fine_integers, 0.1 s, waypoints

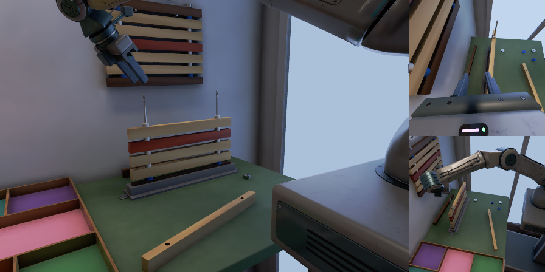R 652 275 315, 23 -61 -76, -95 -32 -3, 38. Base. Camera -103 461 315, 87 -45 -21, -46 -89 -1
65237,27504,31488,21377,-15447,8067,3752,0,0,0

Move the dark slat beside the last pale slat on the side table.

67385,20767,29488,21344,-15873,7999,3752,4,0,-6
